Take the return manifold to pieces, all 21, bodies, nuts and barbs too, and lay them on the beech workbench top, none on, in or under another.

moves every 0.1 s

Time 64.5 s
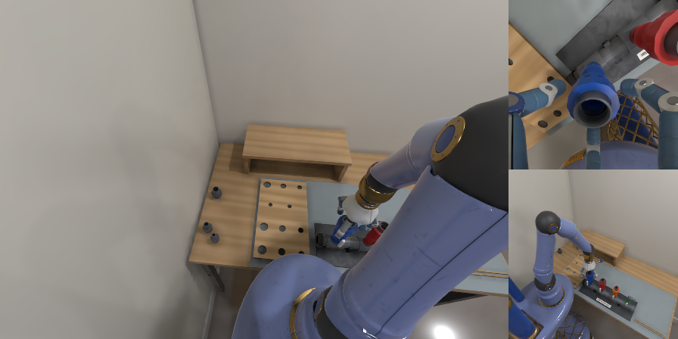C552 R575661322500600500516500401071t500456646i538522646m462522646e553532279

R500499500500553500500
R500499500500534500500
R500500500500514500500
hold
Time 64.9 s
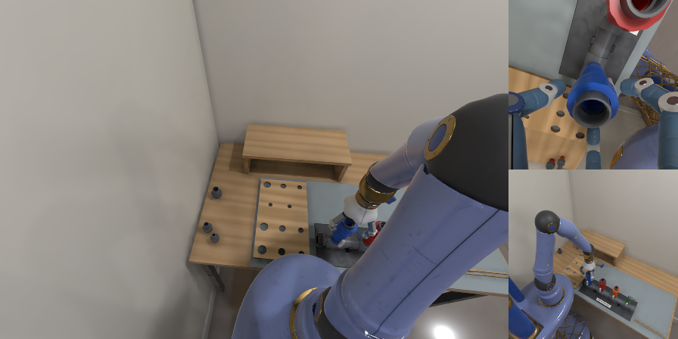C552 R574661322500600500475500403071t500456646i538522646m462522646e552532280

R500500500t500502500i498499500m502499500
Rt500508500i493496500m507496500
Rt500511500i490494500m510494500
Rt500507500i494497500m507496500
Rt500506499i491495498m509495498
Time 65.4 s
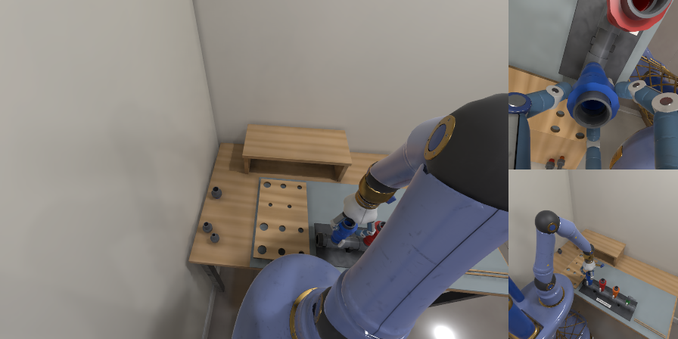C552 R574661322500600500475500403056t500464647i531518647m469518646e552532280

Rt500517494i479488491m520488492
Rt500527489i467481482m531482483
Rt500528488i466480481m532482482
Ri467481482m531482483
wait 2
R500499500500477500500i468480482
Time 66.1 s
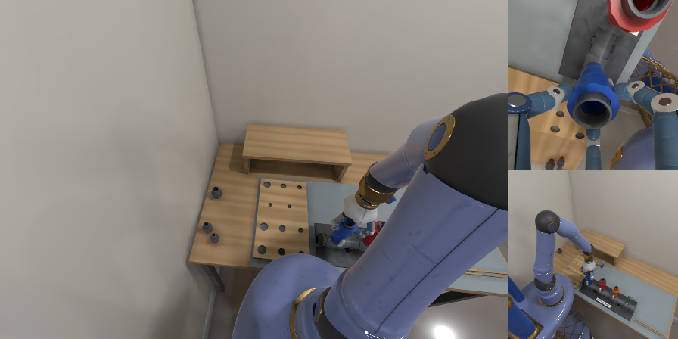C552 R574661322500600500475500403051t500466646i529517646m472517645e552532280

R500499500500454499500
R500499500500444499500
R500498500500443500500
R500498500499442500500
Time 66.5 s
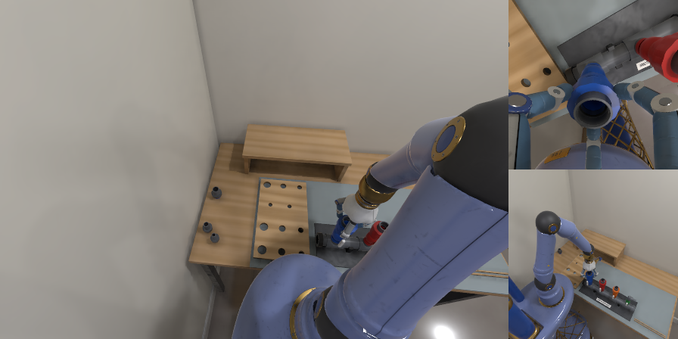C552 R575661322500600500555500416051t500466645i529517646m472517645e553532279

R500499500500443499500e506500495
R499499500500443499500
R500498500500443500500
R499499500499443500500
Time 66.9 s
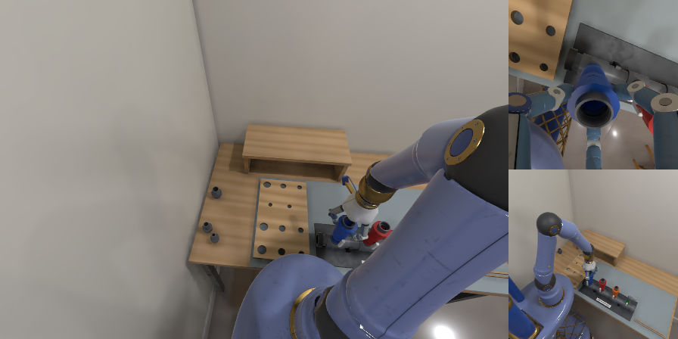C552 R574661322500600500597500474051t500466645i529517646m472517645e555532278

R499499500500444500500
R499498500500444500500
R499498500500443500500
R499499500500443499500
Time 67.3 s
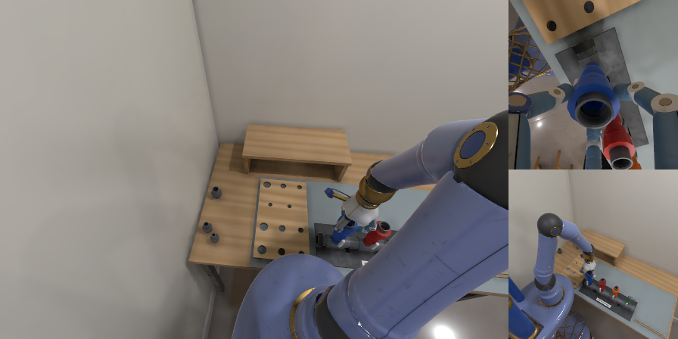C552 R574661322500600500585500553051t500467645i529518646m471517646e557532277

R499499500500443499500
R499498500499443499500
R499498500499443500500
R499499500499443500500t500525490i469478482e508501495
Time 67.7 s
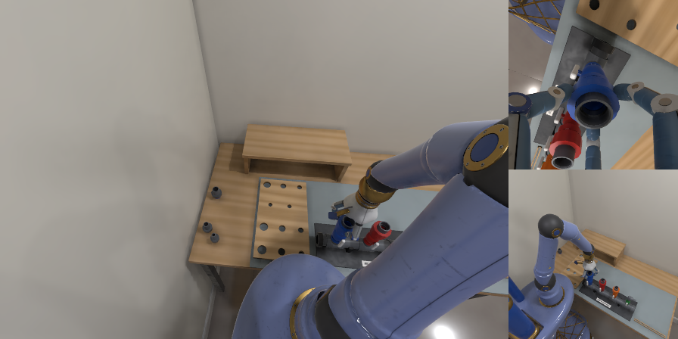C552 R575661322500600500509500600051t500466645i529518646m471517646e559532276

R499499499500443500500
R499498499500442500500
R499499499499443499500
R499499499499443499500
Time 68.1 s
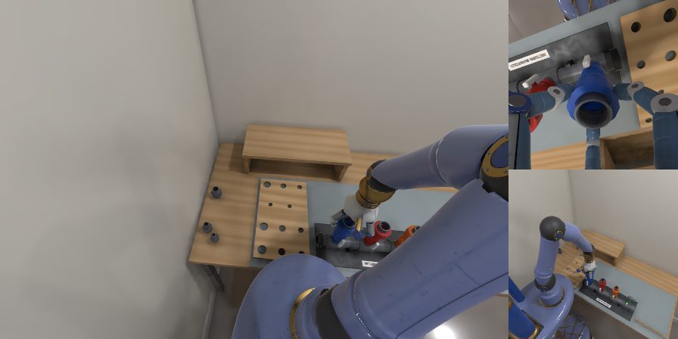C552 R575660322500600500433500574051t500466645i529517646m471517646e562533274

R499498499500443500500
R499499499500443500500
R499499499500443499500e511501495
R499499499500443499500
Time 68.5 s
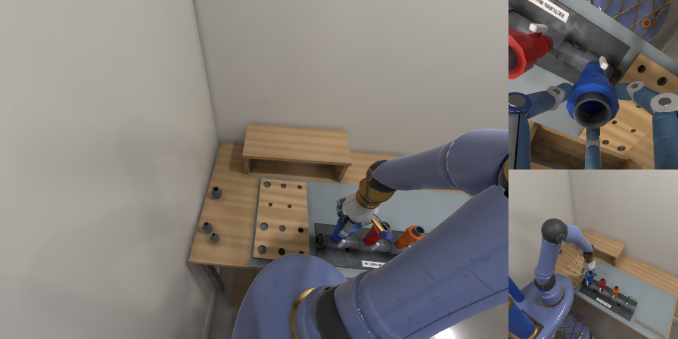C552 R575661322500600500400500501051t500466646i529517646m471516646e566534273

R500499499500443499500
R499499500499443499500
R500499500499443499500
R500499500500443500500
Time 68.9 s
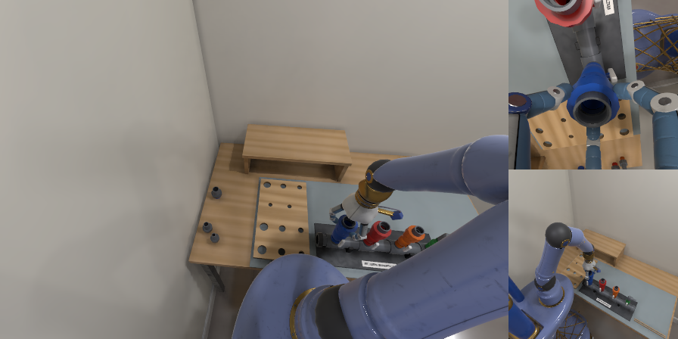C552 R575661322500600500432500427051t500466646i529516646m472517645e572535270

R500499499500443500500
R500500499500443500500e530512486
R500500500500447500500e545522482
R500498500500466500500e538520484
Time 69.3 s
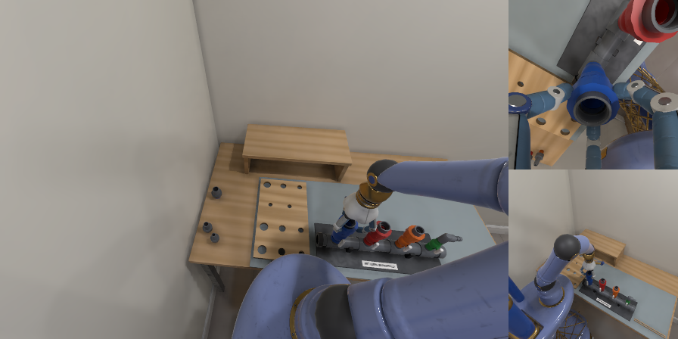C552 R574660322500600500503500400051t500466646i530516646m472517645e584540265

R500497501e519511491
Re506504497
hold
R500500499500500500500
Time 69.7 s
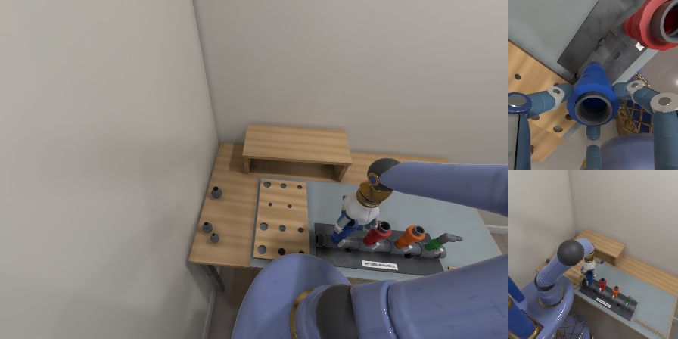C552 R574659322500600500507500400051t500466646i530516646m472517645e589543263

hold
R500499500
R500497500e503501497
R500495500e505502494
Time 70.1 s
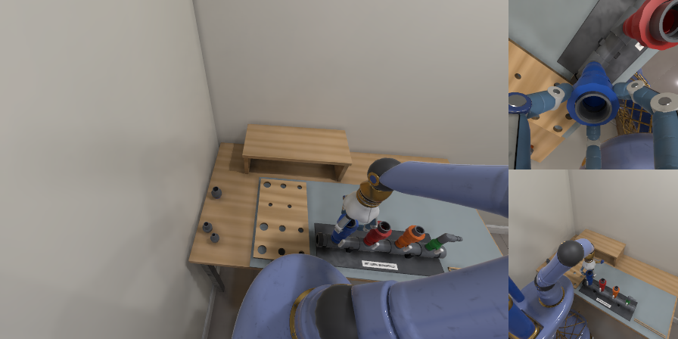C552 R574659322500600500507500400051t500466646i530516646m472517645e590543262

R500491500e505502491
R500487500e505503489
R500484500e507504486
R500482500e510507485
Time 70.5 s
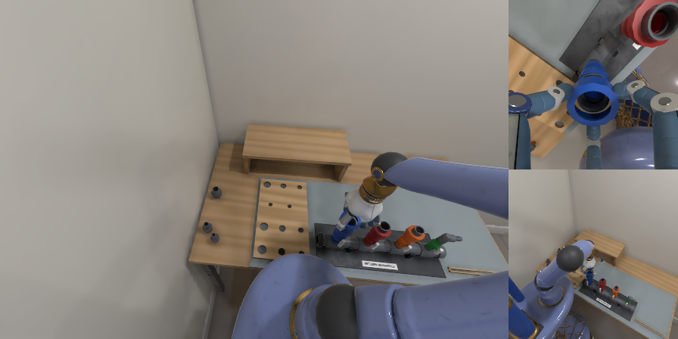C552 R574653322500600500507500400051t500466646i530516646m472517645e592544258

R500483500e510507487
R500487500e507506491
R500493500e504503495
Re502501498
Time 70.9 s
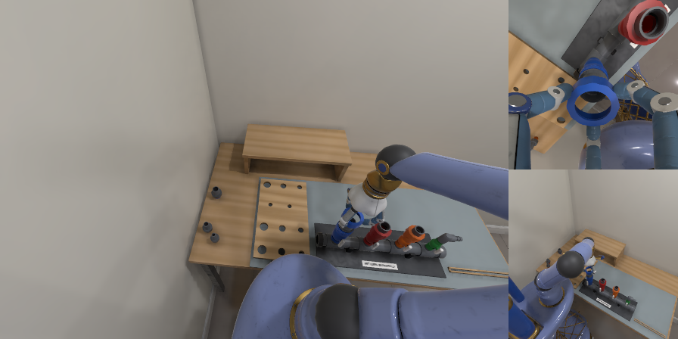C552 R574649322500600500507500400051t500466646i530516646m472517645e595547253

hold
hold
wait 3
R500501501
hold
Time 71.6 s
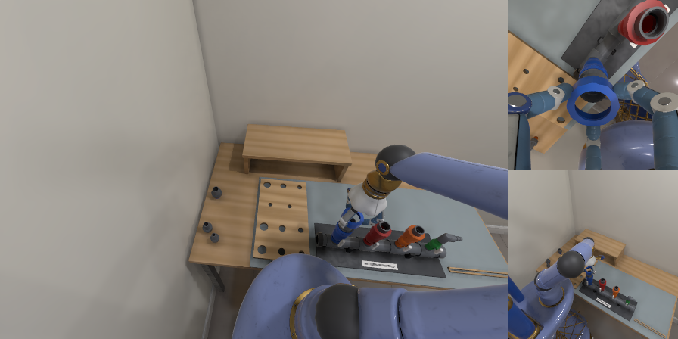C552 R574649322500600500507500400051t500466646i530516646m472517645e595547254

hold
hold
R494491504500504500500t500527489m530481483
R485485509500508500500
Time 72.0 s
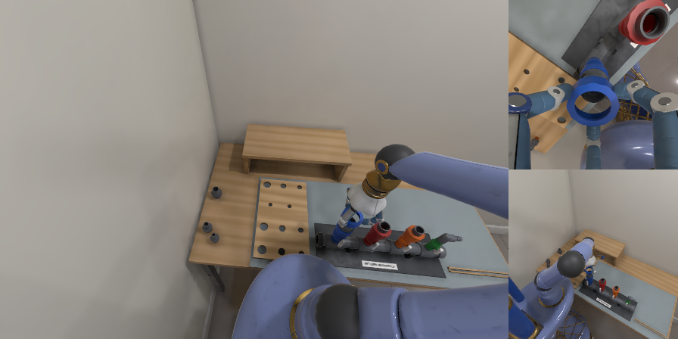C552 R573648323500600500505500400051t500466646i530516646m472517645e594546254

R471494518500514500500
R460508526500520500500
R454517531500523501500
R452518531501524501500
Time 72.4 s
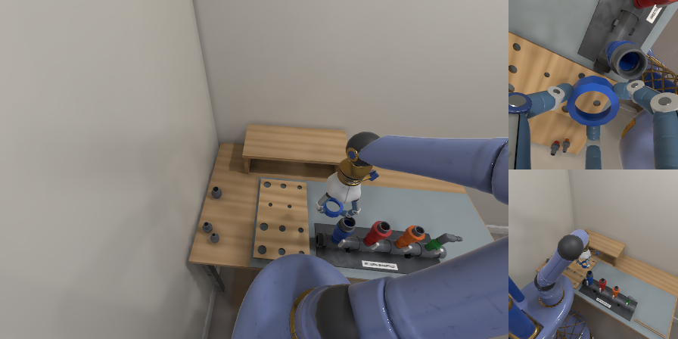C552 R559649332501600499479499402051t500466646i530516646m472516645e585541270

R452518530501524501500
R452518530501524501500
R451519531501524501500
R451519531501524500500
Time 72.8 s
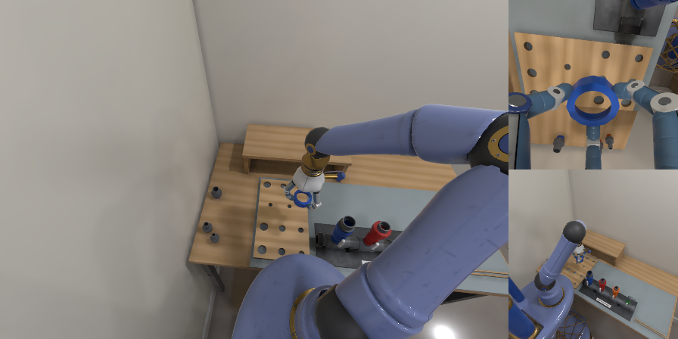C552 R539657344500600499447499415051t500466646i530516646m472516645e575544292

R451519531501524500500
R452519530501524501500
R453518530501524501500
R452519530501524501500
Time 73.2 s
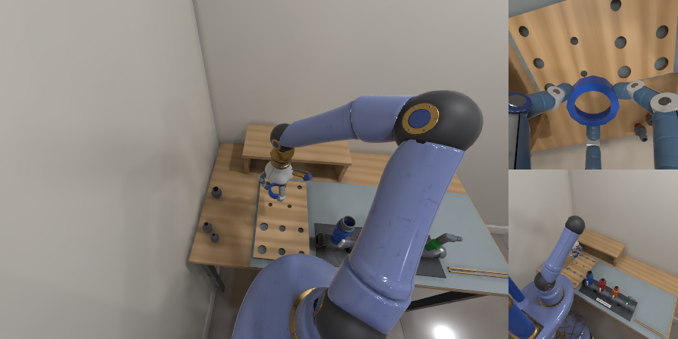C552 R520665357500600499422500438051t500466646i530516646m472516645e563552311

R452519531501524500500
R452519531501524500500e465528532
R453519531501525500500
R453520530501525501500
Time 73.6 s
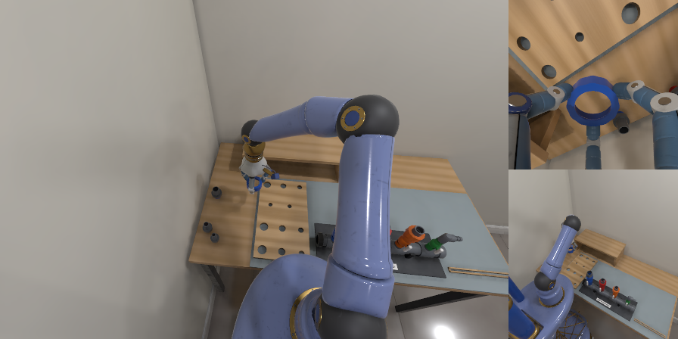C552 R500673370501600499405500469051t500466646i530516646m472517645e548563325

R453519530501524501500
R453519530501524500500
R453519531502524500500
R453521530502524500500
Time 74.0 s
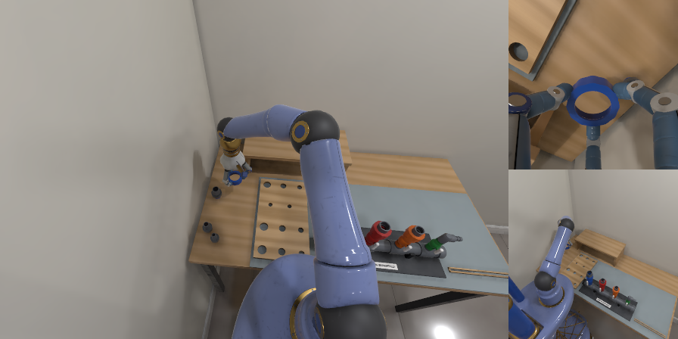C552 R480680382501600499400501503051t500466646i530516646m472517645e530578333

R457526528501522501500
R463534525501519501500
R476541518502513500500
R487544509502507500500
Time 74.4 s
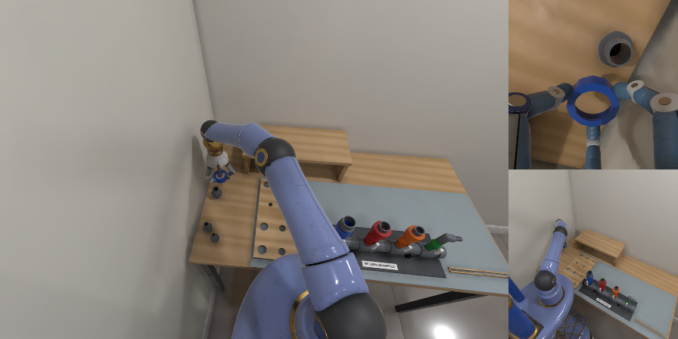C552 R465693392500600499404501529051t500466646i530516646m472517645e513600335

R496538504
R500528502501501500500
R502515500m530480483
hold
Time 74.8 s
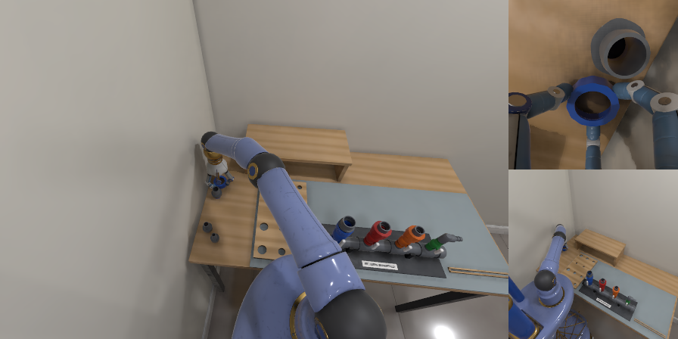C552 R463705393501600500405501532051t500466646i530516646m472517645e510610335

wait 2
R500501500t500521493i475484489m523484489
Rt500507498i491494497m508494497
Rt500499500i500500501m500500501
Rt500499500i501501500m499501500
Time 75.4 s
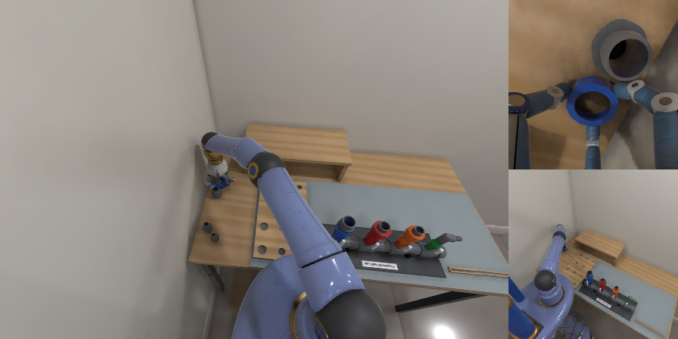C552 R463705393501600500405500532053t500464646i530516646m470517646e510610335

Rt500499500i501501500m499501500
Rt500499500i502501500m499501500
Rt500495500i505503500m495503500
Rt500493500i505503500m494503500
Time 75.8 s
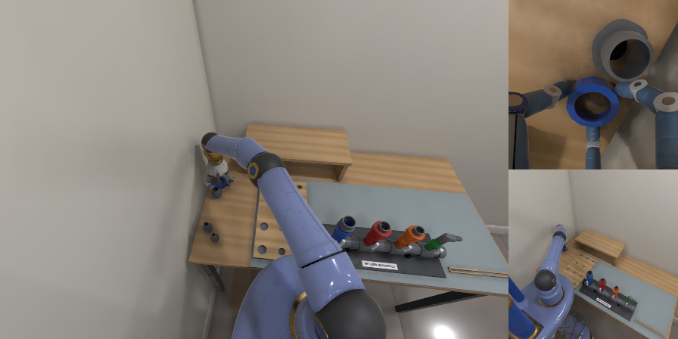C552 R464705393501600500405501532061t500461646i534519646m467519646e510610335

Rt500495500
Rt500499500
Rt500500501
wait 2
R501486500500501500500
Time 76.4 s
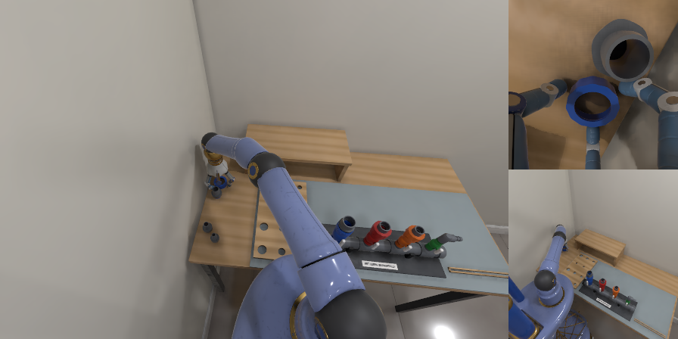C552 R464705393501600500405500532069t500457647i537520646m463521646e510610335

R503473499500503500500i500501501
R512462494500513501500
R524459487500524501500t500502500i498500501m502499501e528445500
R537464481500536500500t500506499i493496499m506497500
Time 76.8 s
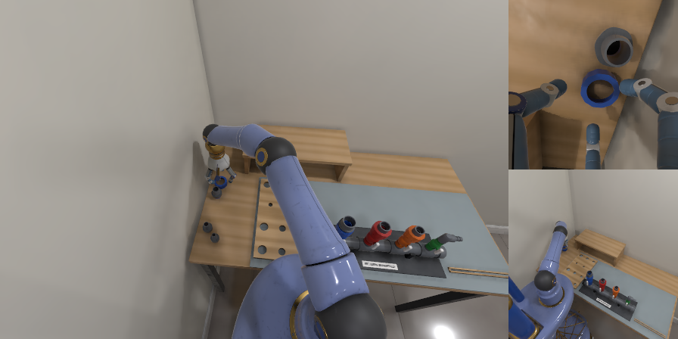C552 R468692391500600501412499548068t500458647i537521647m463521646e517593335

R544473476499545500500t500502500i498499500m501499501
R548480474498549501500
R550481474499550501500i502501500m498501500
R550481474499550500500
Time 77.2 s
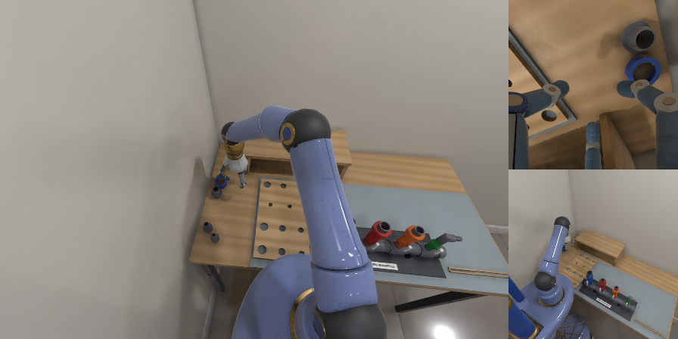C552 R487682381500600501461499592064t500460647i534520647m465520647e528571329

R549482474498550500500
R549482474498550500500
R549482474499550500500
R549481474499551500500
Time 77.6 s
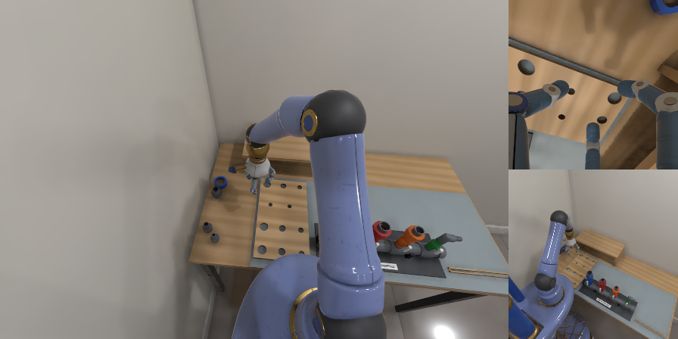C552 R507675370500600501532499595065t500460647i535520647m465520647e534555317

R549481475499550500500
R550482475499550500500
R549482474499550500500
R550482474499550500500
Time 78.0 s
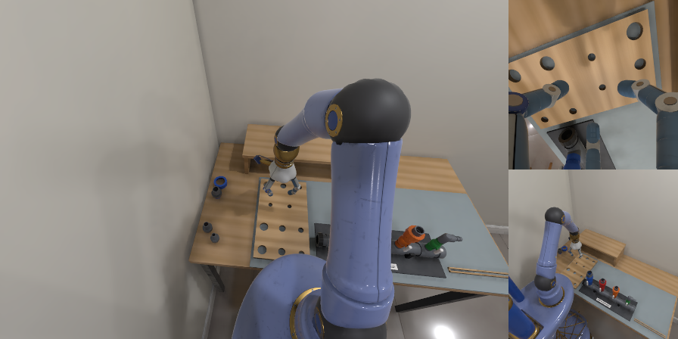C552 R528667359500600501587500550065t500460647i535520647m465520647e538544305

R549482474499550500500
R549482475499550500500
R549481475499549500500
R549481474499549499500
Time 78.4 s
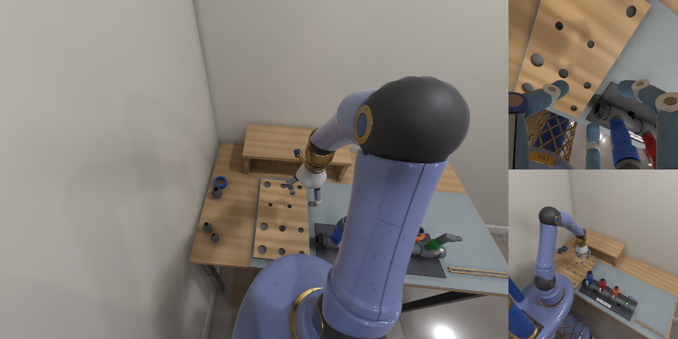C552 R545660350499600501599501489065t500460647i535520647m465520647e542537293

R549482474499550499500
R549482475500550499500
R549482475500549500500
R550481474499550500500
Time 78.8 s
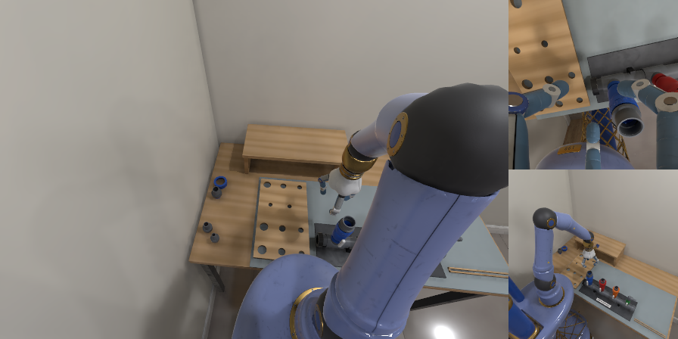C552 R566653339500600501567501426065t500460647i535520647m465520647e546533283

R549482474499549499500
R550482474499550499500
R549485474499549499500
R549494475499548499500
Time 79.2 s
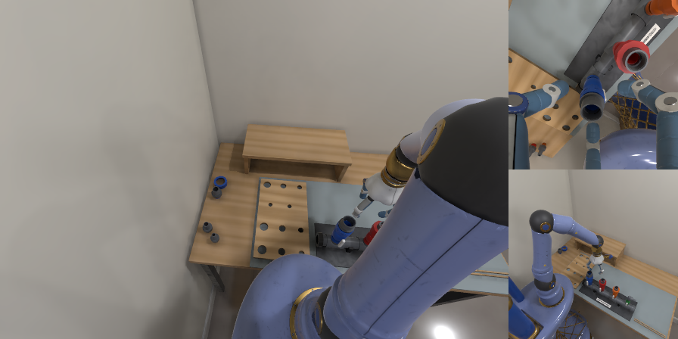C552 R588645327499600501492501400065t500460647i535520647m465520647e549531277

R545507477499544499500e513504511
R531520485499530499500
R516527492499515499500
R505520498500505499500
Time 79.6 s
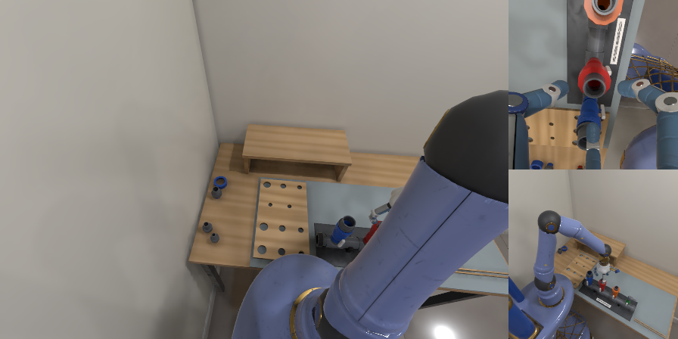C552 R601651320500600500449500414065t500460647i535520647m465520647e554534283

hold
hold
R500500500
R500502500
